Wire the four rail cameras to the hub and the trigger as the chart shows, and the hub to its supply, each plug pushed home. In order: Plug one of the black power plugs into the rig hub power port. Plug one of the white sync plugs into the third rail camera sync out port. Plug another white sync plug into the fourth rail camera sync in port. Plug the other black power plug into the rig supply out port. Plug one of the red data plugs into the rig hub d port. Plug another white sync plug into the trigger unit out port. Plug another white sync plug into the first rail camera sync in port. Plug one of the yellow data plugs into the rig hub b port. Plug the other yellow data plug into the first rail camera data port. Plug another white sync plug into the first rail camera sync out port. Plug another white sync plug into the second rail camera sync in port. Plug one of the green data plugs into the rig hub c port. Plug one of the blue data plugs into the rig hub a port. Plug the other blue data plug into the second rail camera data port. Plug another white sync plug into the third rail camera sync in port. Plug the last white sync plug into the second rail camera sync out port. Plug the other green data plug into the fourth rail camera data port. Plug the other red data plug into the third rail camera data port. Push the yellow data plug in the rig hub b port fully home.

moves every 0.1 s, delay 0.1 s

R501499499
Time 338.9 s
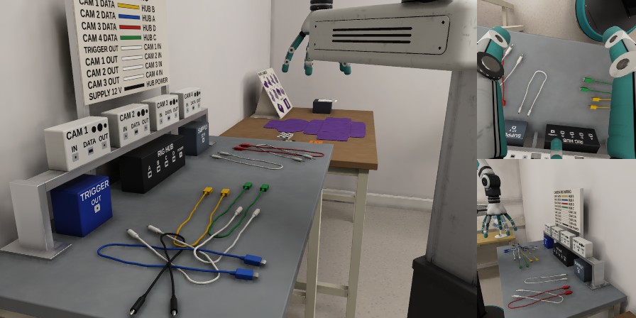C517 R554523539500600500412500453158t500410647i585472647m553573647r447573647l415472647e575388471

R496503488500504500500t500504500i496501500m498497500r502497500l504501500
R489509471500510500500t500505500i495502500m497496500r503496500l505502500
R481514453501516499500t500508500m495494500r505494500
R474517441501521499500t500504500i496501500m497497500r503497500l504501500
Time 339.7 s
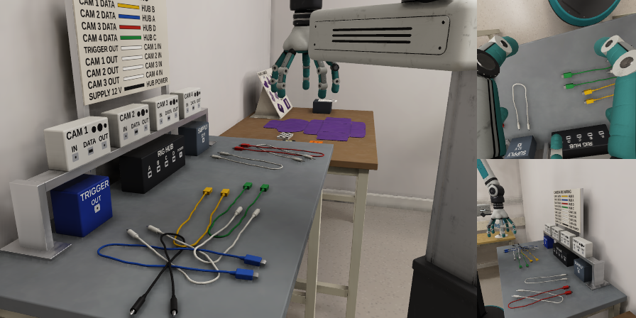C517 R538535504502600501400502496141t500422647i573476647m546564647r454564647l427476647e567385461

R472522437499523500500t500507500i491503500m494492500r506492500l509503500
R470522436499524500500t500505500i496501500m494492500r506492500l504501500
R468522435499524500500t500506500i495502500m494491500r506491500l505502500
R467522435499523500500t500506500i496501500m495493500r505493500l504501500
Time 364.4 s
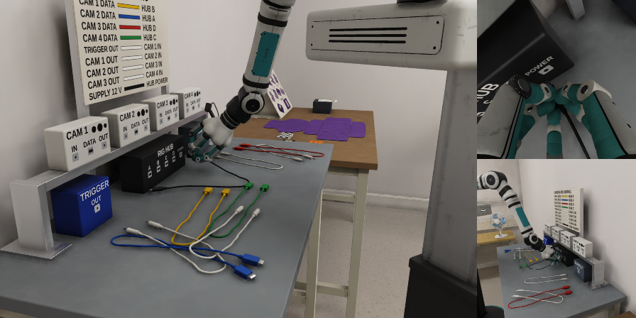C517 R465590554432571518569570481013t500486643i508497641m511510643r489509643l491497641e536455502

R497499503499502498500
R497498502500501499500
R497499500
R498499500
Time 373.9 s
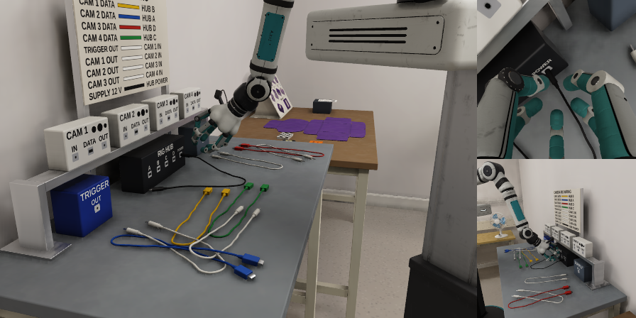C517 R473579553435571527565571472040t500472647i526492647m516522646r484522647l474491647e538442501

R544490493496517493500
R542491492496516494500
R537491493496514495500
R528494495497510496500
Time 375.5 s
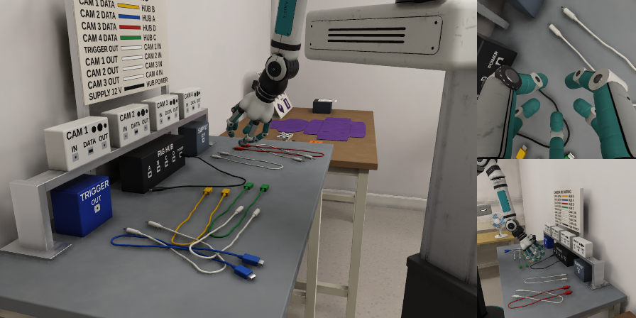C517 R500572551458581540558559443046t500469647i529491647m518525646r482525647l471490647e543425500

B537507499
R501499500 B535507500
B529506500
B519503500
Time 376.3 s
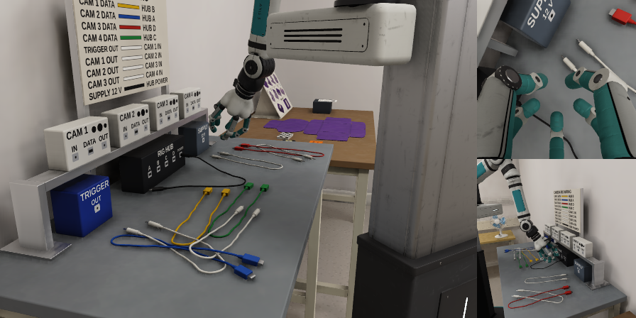C517 R487573568458581540558558443046t500469647i529491647m518525646r482525647l471490647e530425516

hold
hold
hold
hold
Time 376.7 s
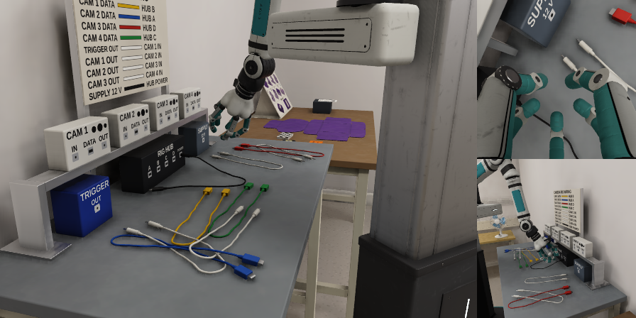C517 R487573568458581540558558443046t500469647i529491647m518525646r482525647l471490647e530425516

R500498514499500499500t500498500i502499500m501501500r499501500l498499500
R497499530498500498500t500499500i501499500m500501500l499500500
R492505541498500498500r499500500l499500500
R488513543498500498500t500501500m500499500r500499500
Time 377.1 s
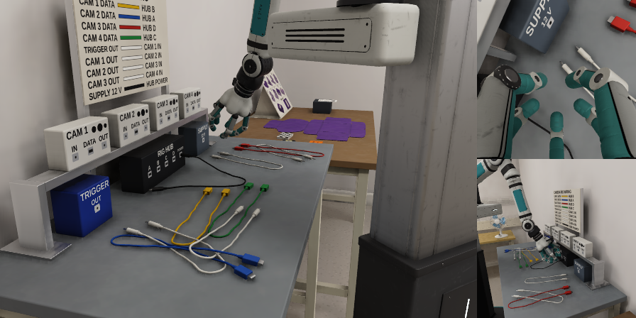C517 R486573574459583539559556442048t500468647i530490647m519526646r482526647l470490647e531427517

R487520532m500499500
R487523517t500499500i501500500m501501500r500501500l499500500
R490519506500500500500t500499500
R494513502
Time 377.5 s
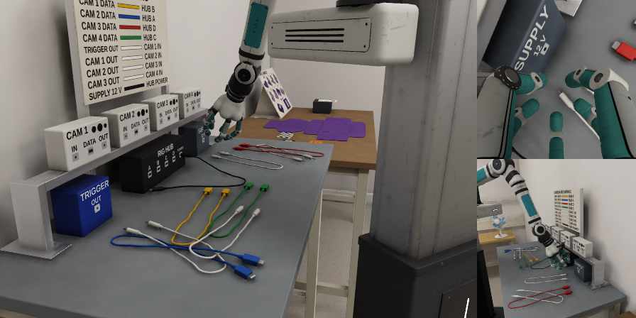C517 R480581588461584537560554441047t500468647i530490647m519525646r481525647l470490647e529439522

R498507502
R500504502
hold
R501500500
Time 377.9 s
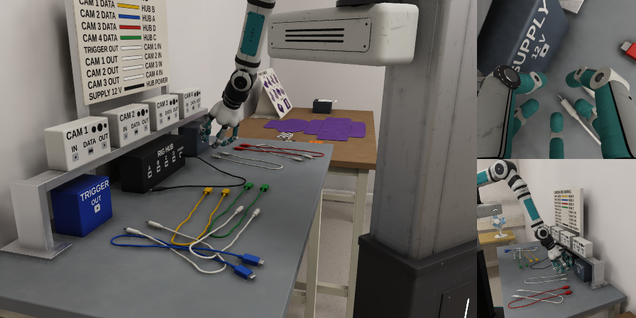C517 R478586589461584537560554441050t500468647i531490647m520527647r481527647l469490647e528444523

hold
hold
R503499494500494500500
R504500489500488500500
R504501490500487500500
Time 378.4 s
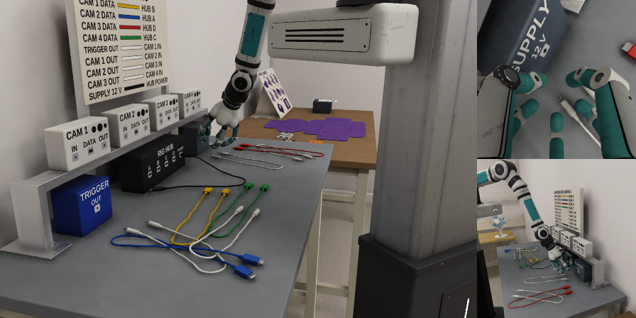C517 R478586589460584536562554443050t500468647i531490647m520527647r481527647l469490647e528444523

R502501492500490500500
R502500494500494500500
R502499496500496501500
hold
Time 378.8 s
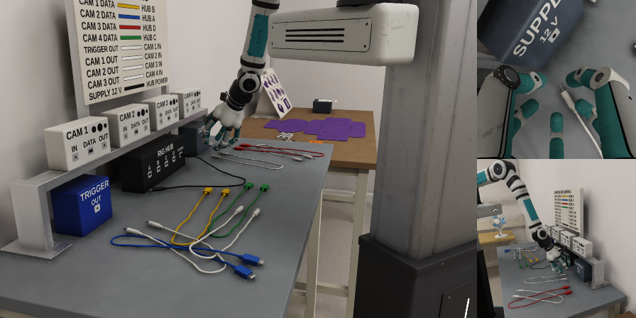C517 R479587585455584530570554453050t500468647i531490647m520527647r481527647l469490647e530444524

hold
hold
R500511499t500503500i497501500m498497500r502497500l503501500
R500521500i496501499m498497499r502496499l504501499
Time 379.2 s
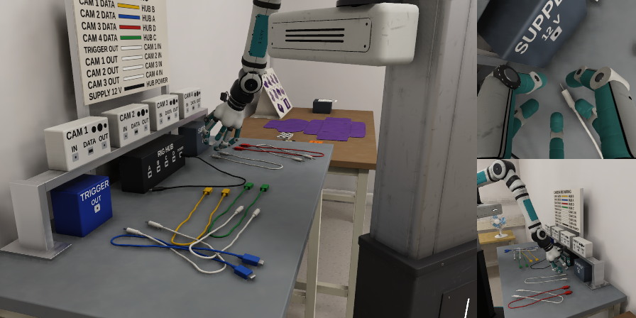C517 R479586585454584529571554454050t500468647i531490647m520527647r481527647l469490647e531444524

R500522500t500505498i492503497m496494497r505493497l507502497
R500516500500500500500t500502500i497501500m499499500r501498500l502500500
R501511498t500504501i497501501m498498501r502497501l503501501
R503507499t500504501i498501501m498498501l503501501
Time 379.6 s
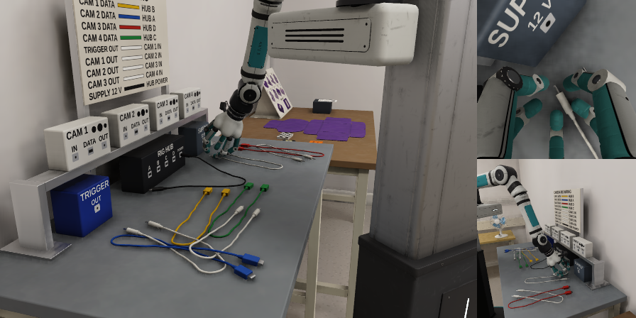C517 R478595585454584528571554454039t500472646i525492645m517522645r485521645l474492645e530452526

R504506498t500504500i496501500m498498501r502497500
R504507497t500506500i494502500m497498502r504497501l505502500
R504506496m496498502l507502500
R504506496t500506500i495502500m495497502r504500502l510503500
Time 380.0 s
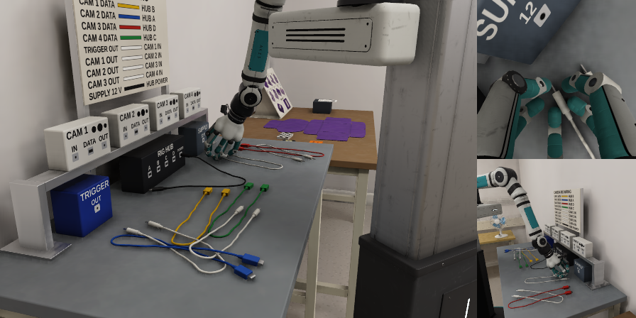C517 R479597584454584529571554455027t500477647i522493647m514515644r486514645l477493646e530453526

R503505496t500505500i495502500m497501502r503500502l505501500
R503505497t500505500i495502500m497501502r504501502l505502500
R502505498t500501499i499500499m498505501r502505501l501501499
R502505499t500504498i494502497m494500499r505501499l507503497
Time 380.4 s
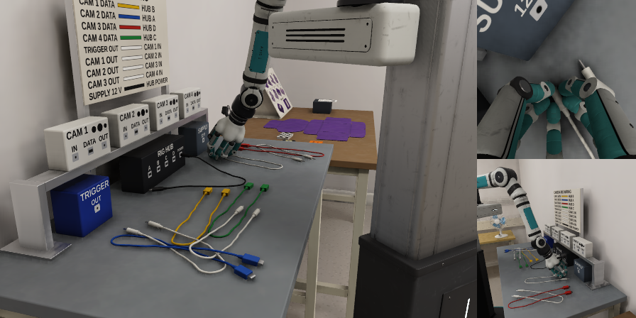C517 R480598583454584529571554455014t500484647i517495647m512508645r489508645l484494647e530454526

R501503499t500505497i492503496m493499498r506499498l508503496
R501500498t500505498
R501498498m494500499r506500499
R501496498
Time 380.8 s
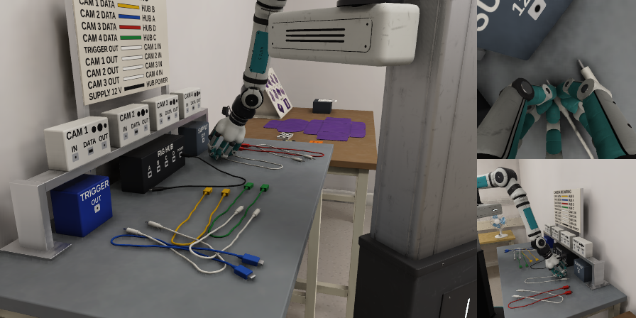C517 R480598584454584528571554454010t500488645i512494645m511507644r489507644l488495645e530454526

hold
hold
R501498500
Rl504502498
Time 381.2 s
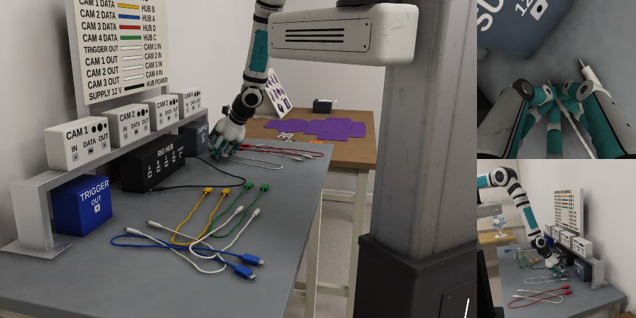C517 R480598583454584528571554454011t500488644i511495645m511509645r489509645l489496645e530453526

hold
R502499498
R507498493
R512497488
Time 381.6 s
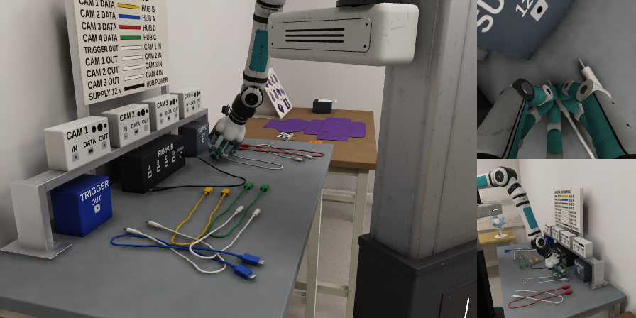C517 R481598583454584528571554454011t500488644i511495645m511509645r489509645l489496645e530453526

R515499487
R514501488
R508500493t500499501i499501499m496500499r504500499l501501499
R501498499t500497501i502500500m498502500r502502500l498500500
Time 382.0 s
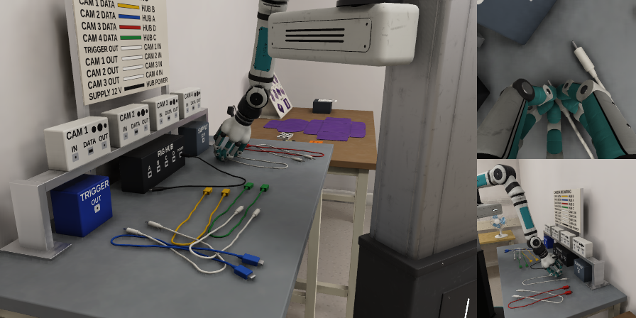C517 R486597578454584528571554454011t500488644i511495645m511509645r489509645l489496645e532450527

R498497501t500492502i508498501m501507501r499507501l492498501
R497495502t500496502i504499502m499504501r501504501l495499502
R498494501t500494501i506499501m500506500r500506500l494498501
R500493501t500493500i507498501m502508500r498508500l493498501
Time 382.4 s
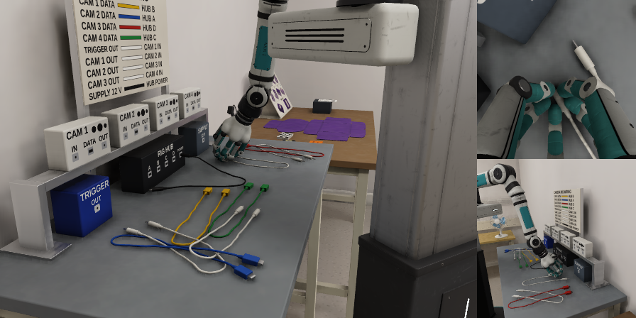C517 R485596579454584528571554454020t500482646i516494646m512514647r488514647l484495646e532449526

R501491500t500490500i509497500m505511499r495511499l491497500
R501488499t500499500i501500500m501503500r499504500l499500500
R500490499498500496500t500499500i501500500m501500500r499501500l498500500
R498495499495500493500t500497500i503499500m502500500r498500500l496499500
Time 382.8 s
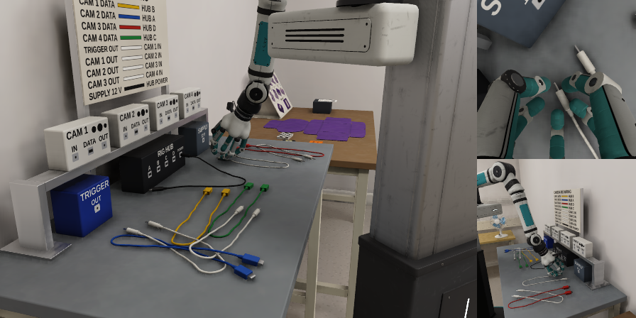C517 R485593579454584528571554454037t500475647i523492647m515523646r485523646l477492647e532446526

R498497500495500492500t500492500i508497500m504504500r496503500l492497500
R500498501496500493500t500492500i508497500m504505500r496505500l492497500
R501498501497500495500
R501498500498500497500t500498500m502502500
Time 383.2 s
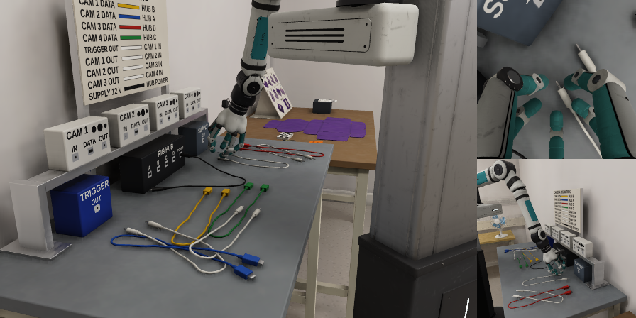C517 R484592579464590523576543451044t500469647i528491646m517524646r483524646l472491647e530444524

R501498499498500497500
R500498499498500497500
R500499499498500498500
R501500499498500497500
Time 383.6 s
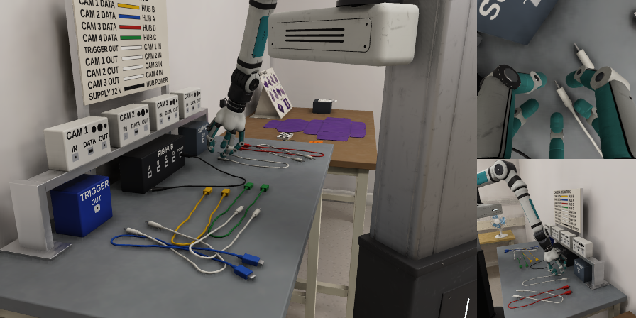C517 R484591579468593520578538450049t500467647i531490647m519526646r481526646l469490647e529444524

R501500500498500497500
R501499500498500497500
R501499499498500496500
R501499499497500495500
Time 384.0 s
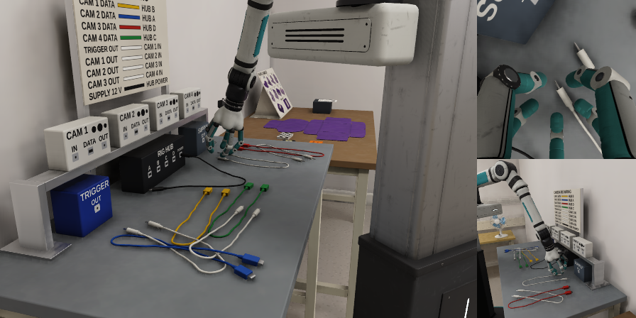C517 R484592579472594517580533449049t500467647i531490647m519526646r481527646l469490647e528445523

R501499500495500493500
R502499500493500490500
R502499500493500489500
R502499499494500490500
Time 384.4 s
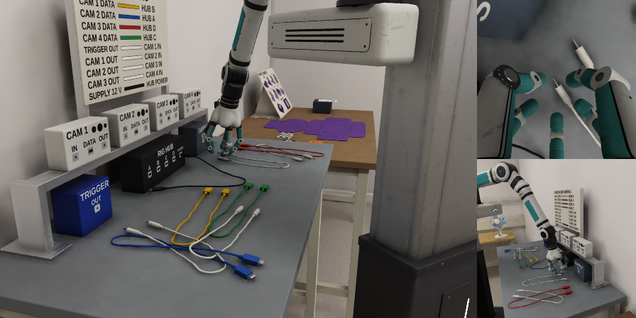C517 R484592579482598510583521447049t500467647i531490647m519526646r481527646l469490647e526447523

R502499499496501492500
R502499500497501494500
R501498500498500496500
hold
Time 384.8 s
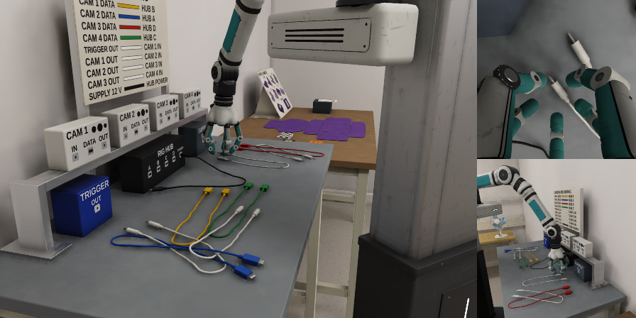C517 R484592579494600503584507446049t500467647i531490647m519526646r481527646l469490647e524451522

hold
hold
R505487498
R511473496
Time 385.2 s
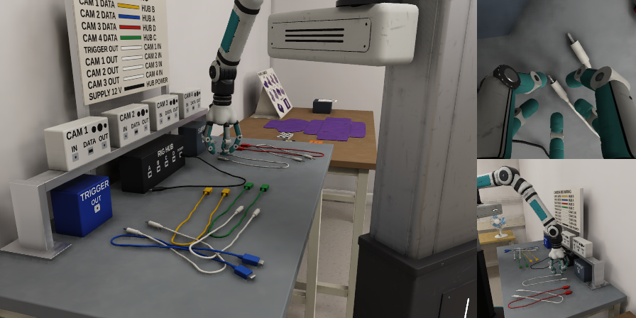C517 R484592579496600502584505446049t500467647i531490647m519526646r481527646l469490647e523451522

R523462494
R534463491
R535472491
R529485492
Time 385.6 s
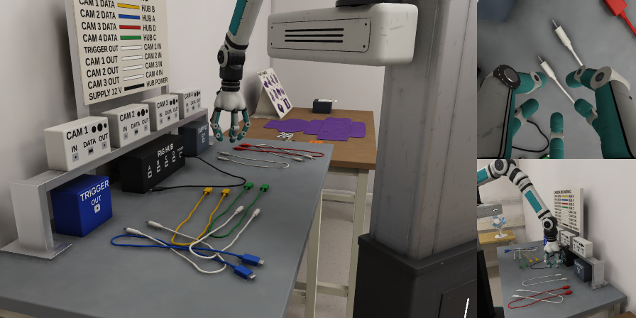C517 R493578577496600503584505446049t500467647i531490647m519526646r481527646l469490647e529436520

R517494496
hold
hold
R501499499
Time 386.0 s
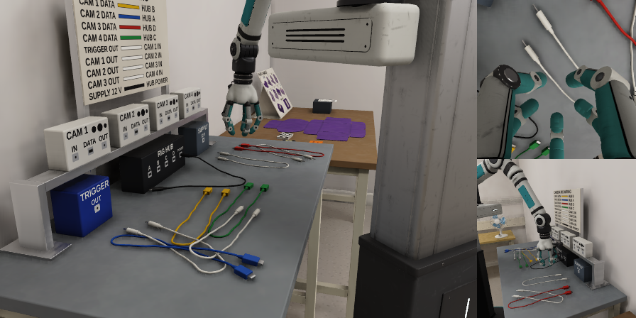C517 R501575575496600503584505446049t500467647i531490647m519526646r481527646l469490647e532430520

B499500500
B491497500
B480493500
B473490499
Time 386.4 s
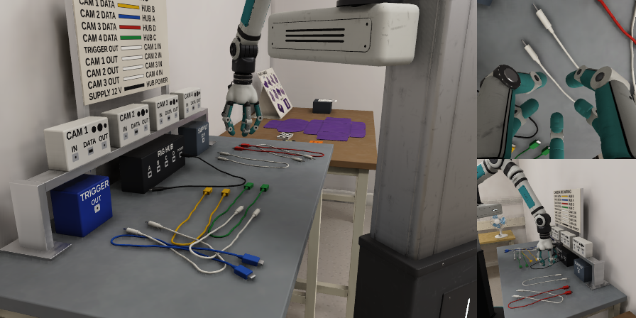C517 R501575574496600502584504446049t500467647i531490647m519526646r481527646l469490647e533429519

B475491499
hold
hold
hold
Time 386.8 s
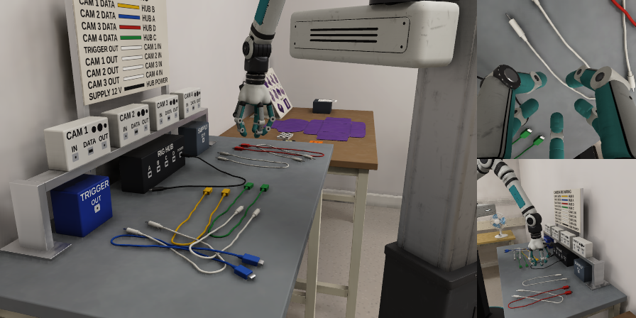C517 R510574566495600503584505446049t500467647i531490647m519526646r481527646l469490647e541430512

hold
hold
hold
hold
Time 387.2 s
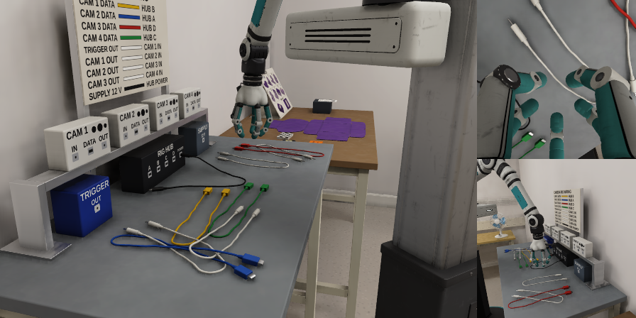C517 R508575568496600502584504446049t500467647i531490647m519526646r481527646l469490647e540430513

hold
hold
R484502508
R467505516500501500500
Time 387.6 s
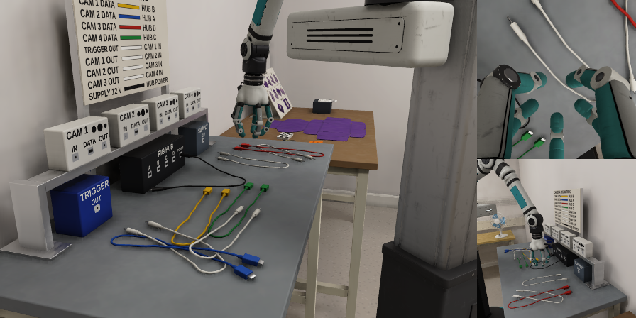C517 R509575567496600502584505446049t500467647i531490647m519526646r481527646l469490647e540430513

R453509520
R449513522500502500500
R459523518
R475531513
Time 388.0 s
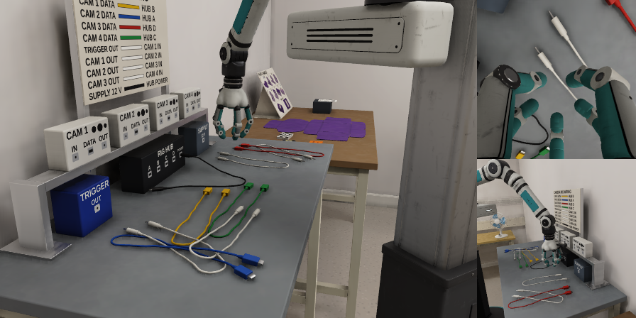C517 R490579576497600502583504444049t500467647i531490647m519526646r481527646l469490647e532444514

R488528507
R495520504
R499512501
R500507499501500501500
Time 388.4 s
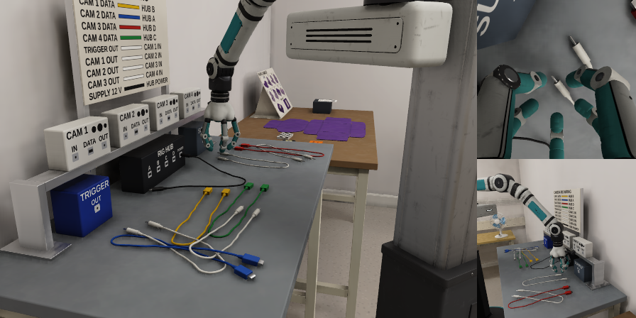C517 R482590580497600502583504444049t500467647i531490647m519526646r481527646l469490647e529461514

R500503499
hold
hold
hold
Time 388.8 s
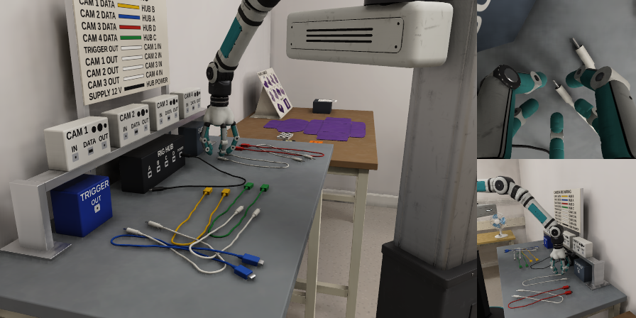C517 R482593580496600503583505444049t500467647i531490647m519526646r481527646l469490647e529463514

R508503497t500504500i497501500m498498500r501497500l503501500
R513507495t500505500i495502500m497496500r503495500l505502500
R511510495t500505500r502496500
R506510496t500505500i495502500m497496500r503496500l505502500
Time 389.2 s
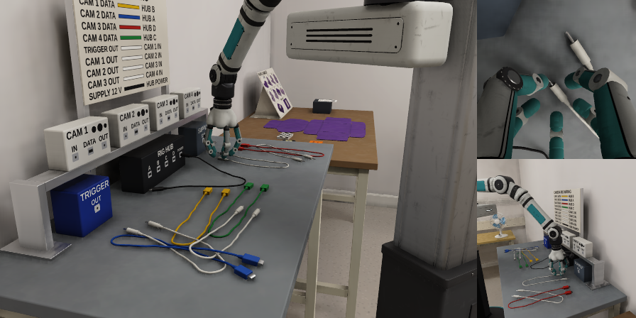C517 R485595579496600503583505444043t500471647i528491647m517524646r483524646l472491647e530462515

R503508498t500505500i495502500m497496500r503496500l505502500
R502503500m497496500
R501502500t500500499i499500499m500499499r500500499l501500499
R500502500t500501499i498500499m499499499r501499499l502500499
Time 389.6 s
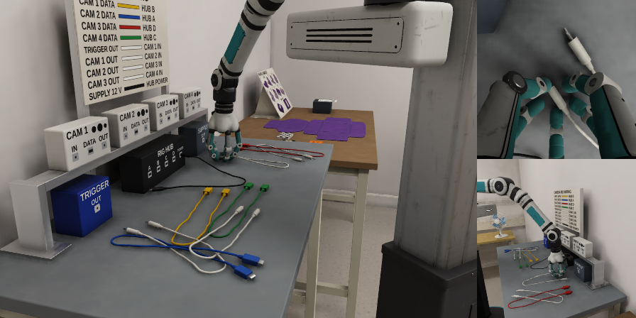C517 R486598578496600503583505444032t500476647i523493647m514520647r486520647l477493647e530464515

R500502500t500501500i499500500m499499500r501499500l501500500
R500502500
hold
Rt500500501m500500501r500500501
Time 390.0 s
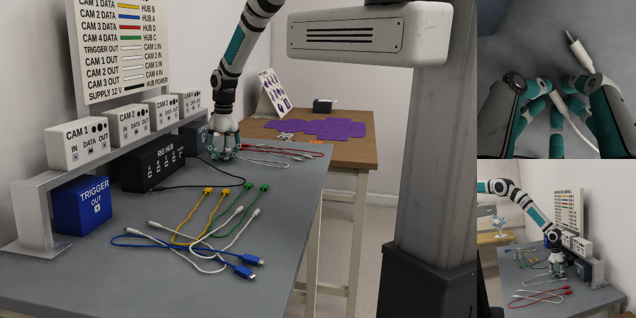C517 R485598579496600503583505444030t500477646i522493646m513518646r486519646l478493646e530466515

R501501500t500500501
hold
hold
hold
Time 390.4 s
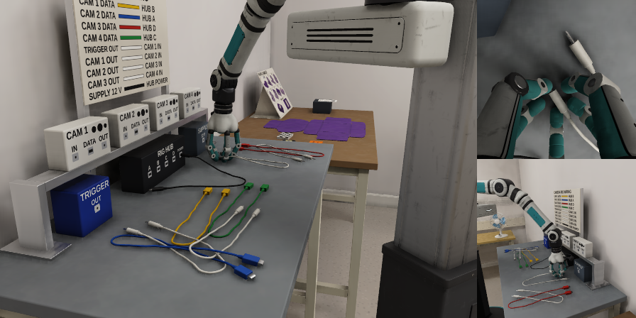C517 R485598579496600503583505444030t500478647i522493646m513519646r486519646l478493647e530466515

R501502499
Rt500503500i499501500m500499500r501499500l501501500
Rt500502500i498501500m499498500r501498500l502501500
Rt500502499i499500499r501499499
Rt500501499i498500499
